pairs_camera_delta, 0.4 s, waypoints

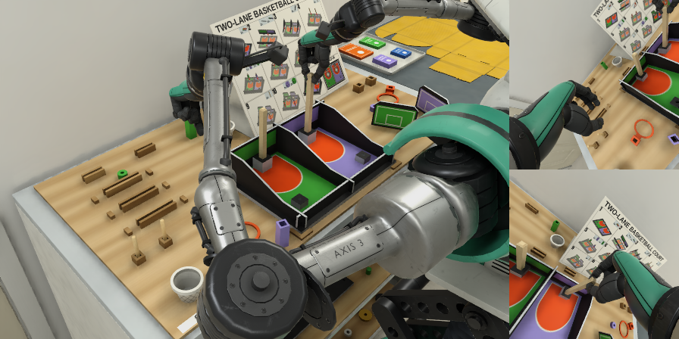R 129 -212 1085, -2 74 67, -68 -50 54, 0, tips 16 35 123, 17 54 125, 6 45 63, -10 43 56, -22 42 51. L -80 -64 829, 0 78 62, 41 57 -71, 24, tips 15 -27 124, 24 -67 125, 6 -66 125, -10 -40 66, -22 -40 59. Base. Camera 707, 0 -78 -62

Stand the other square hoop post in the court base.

R: position x=+1 y=+25 z=+20 rotation rx=+0.0 ry=+0.3 rz=-0.4 thumb thumb_x=+1 thumb_y=+10 thumb_z=-3 index index_x=+1 index_y=-12 index_z=-5 middle middle_x=+0 middle_y=+0 middle_z=+0 ring ring_x=+0 ring_y=+0 ring_z=+0 little little_x=+1 little_y=-1 little_z=+0 | L: position x=+0 y=+0 z=+0 grip=+1 thumb thumb_x=+0 thumb_y=+0 thumb_z=+0 index index_x=+0 index_y=+0 index_z=+0 middle middle_x=+0 middle_y=+0 middle_z=+0 ring ring_x=+0 ring_y=+0 ring_z=+0 little little_x=+1 little_y=+0 little_z=+0 | base forward=+0 left=+0 turn_left=+0.0
